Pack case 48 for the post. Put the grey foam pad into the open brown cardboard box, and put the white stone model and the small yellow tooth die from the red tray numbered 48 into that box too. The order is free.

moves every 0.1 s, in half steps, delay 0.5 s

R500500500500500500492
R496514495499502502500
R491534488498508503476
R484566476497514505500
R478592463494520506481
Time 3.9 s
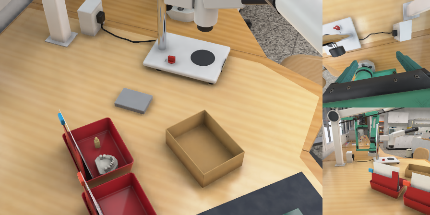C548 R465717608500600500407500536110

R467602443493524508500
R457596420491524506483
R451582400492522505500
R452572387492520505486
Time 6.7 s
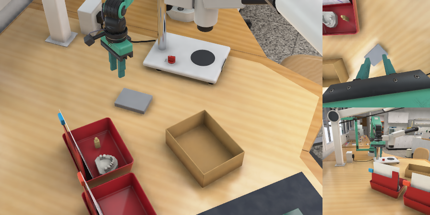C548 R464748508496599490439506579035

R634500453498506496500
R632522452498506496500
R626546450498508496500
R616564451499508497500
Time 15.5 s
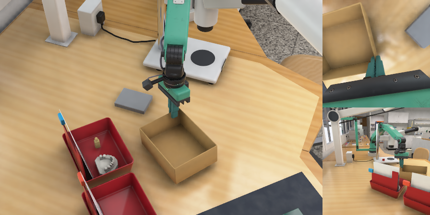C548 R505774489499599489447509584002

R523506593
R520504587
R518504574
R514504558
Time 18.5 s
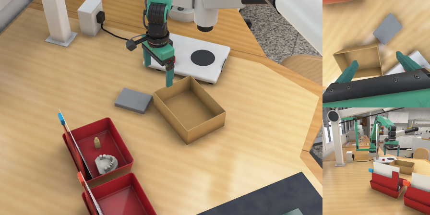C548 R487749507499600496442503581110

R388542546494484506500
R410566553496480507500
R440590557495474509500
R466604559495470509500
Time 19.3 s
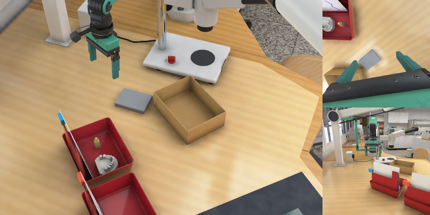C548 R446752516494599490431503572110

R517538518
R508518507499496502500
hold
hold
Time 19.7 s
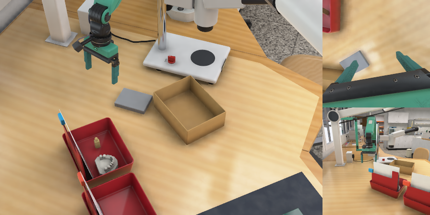C548 R445769527492599486418501558110

R500500500
hold
R503508499
R507520497500498500500
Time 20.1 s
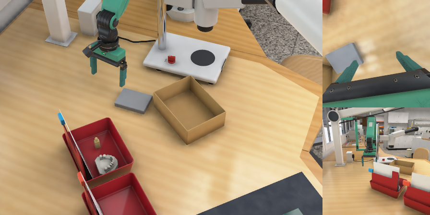C548 R448776530491598485415500552110

R508530495
R505534496
R494530499501502498500
R479518499501504498500
R461506499503506499500
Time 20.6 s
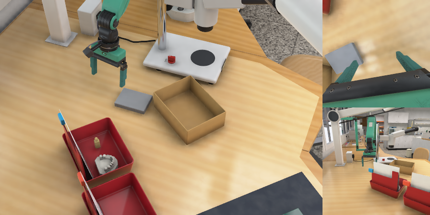C548 R448777530491598485415500552110

R445502497504508498500
R442502500504510498500
R444502499504510498500
R461500499
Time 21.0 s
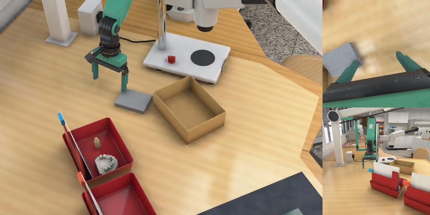C548 R448782529491599486415500552110

R477500500
R490500501500502500500
hold
hold
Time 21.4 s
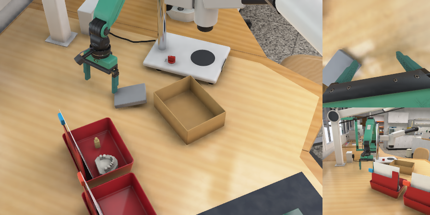C548 R439782529492599488418500557110

hold
hold
hold
R514486497499496502500
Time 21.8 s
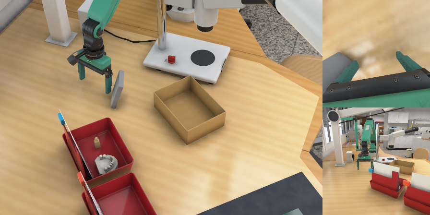C548 R436782529492599489419500558110

R529476492497494501500
R549478485496490502500
R559492484496488502500
R553510486496490502500
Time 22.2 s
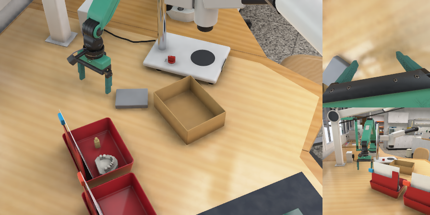C548 R436782529492599489419500558110

R535522493
R504522505500500500500
R477514519500506500500
R453506532500512500500
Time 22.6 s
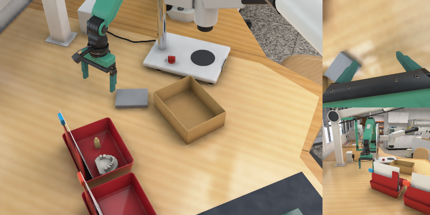C548 R443779527491599487416500554110

R441502539501514498500
R440500541503514499500
R449502534503512499500
R467502524
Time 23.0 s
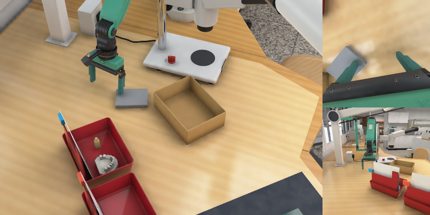C548 R445782527491599486415500553110

hold
hold
hold
R497500501500500500500
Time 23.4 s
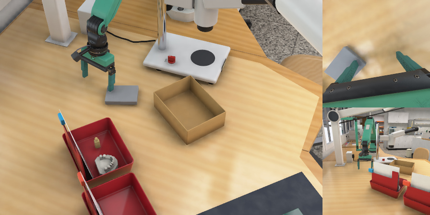C548 R436782533491599487420500559110

hold
R490500505500502500500
R475500515500506500500
R456500527500510500500
R440502536500514500500
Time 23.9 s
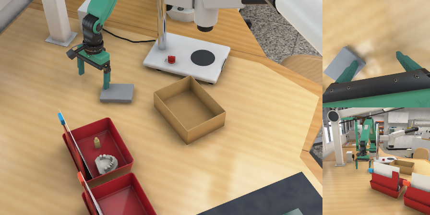C548 R434783535490599488421500561110

R437502539500514500500
R443500536500514500500
R457500528
R474500517500506500500
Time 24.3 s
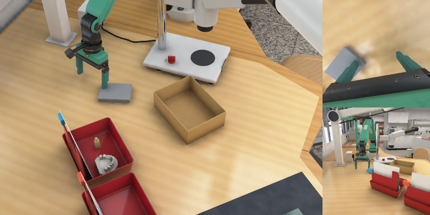C548 R431782537490599488422500563110

R489502507
hold
hold
hold
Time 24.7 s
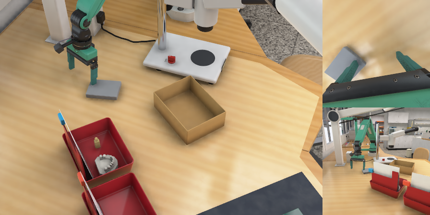C548 R422782543489599489427500569110

R499484502
R500464500500502500497
R508440491499514497500
R518428478500530493494
R538436460501556487500
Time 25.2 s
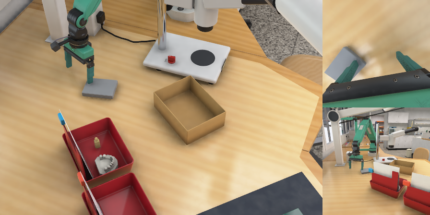C548 R420783543489599489428500570110

R554452446503580483500
R566472437504596481500
R571490438508600484500
R566512444508592486500
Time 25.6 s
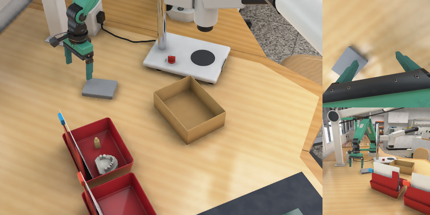C548 R422775542490599489433501574104

R558534455508576491500
R539544470506552494500
R522544483504530498500
R509530494501514498500
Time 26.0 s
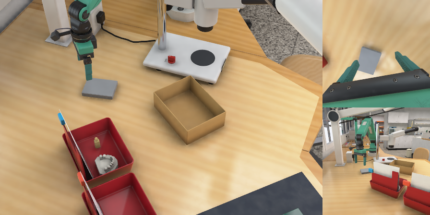C548 R431768533496600495477504597104

R502516497500506500500
R501506498
hold
hold
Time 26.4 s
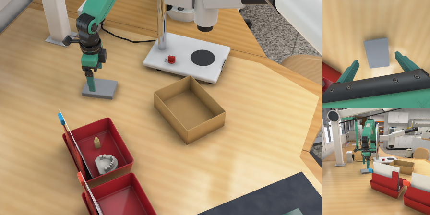C548 R439774527500600500513500599104

R504514505500502500500
R507528511
R507538511500504500500
R503540507
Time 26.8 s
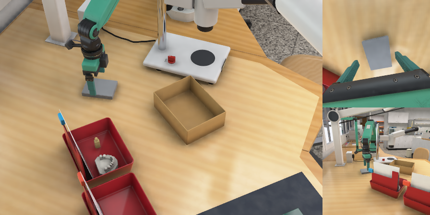C548 R439776526500600500516500599104

R501538503
R500536500
R500524500
R500512500
hold
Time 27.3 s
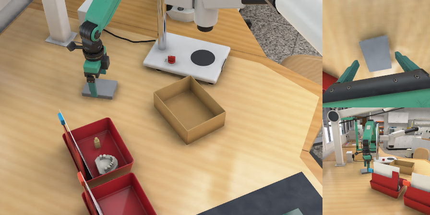C548 R440781527500600500517500598104

R500500500500500500462
R500500500
hold
hold
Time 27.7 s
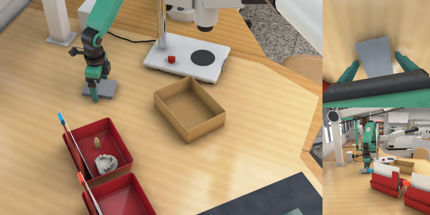C548 R440786528500600500518500598104

hold
hold
hold
hold
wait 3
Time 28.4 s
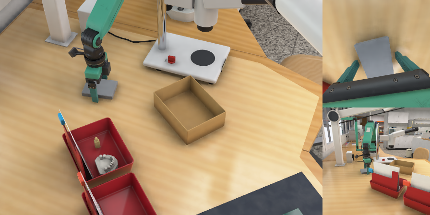C548 R440786528500600500518500598089

hold
R500482500
R500460500
R500428500500498500500
R503406499
R509394496500496500500
R518394494500494500500
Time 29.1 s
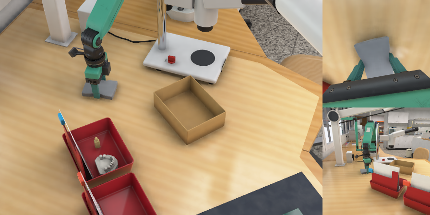C548 R440786528500600500518500598067

R526408488499490502500
R534422483499486502500
R544440478499484502500
R551452470499484502500
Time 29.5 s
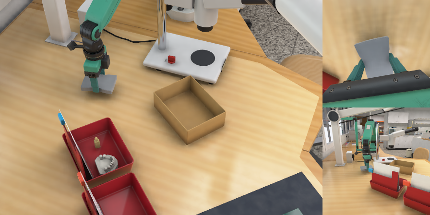C548 R441774528500600500517500599067

R557466467499482502500
R561474462499482502500
R565480462499480502500
R568482462497480501500
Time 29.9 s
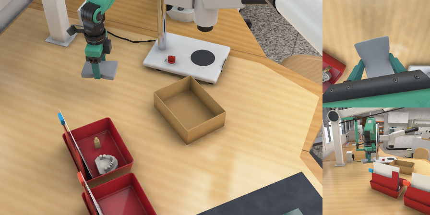C548 R445759525499600499511501599067

R572484462497480501500
R576486464497478501500
R580490464499478502500
R585492465499476502500
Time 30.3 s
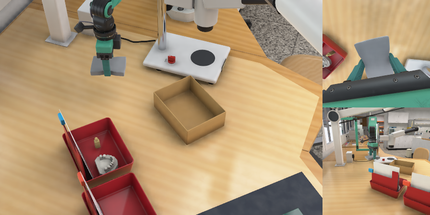C548 R455753520499600498501502600067

R591494466497476501500
R594498468497474501500
R595502471497476501500
R594506473500476500500
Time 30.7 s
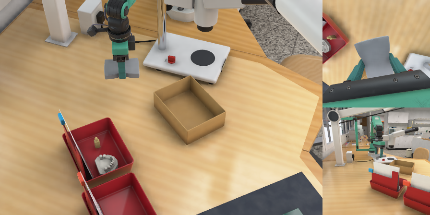C548 R467750513499600496488503599067

R590512475500476500500
R589516477497476501500
R589526477497478501500
R591536478497478501500
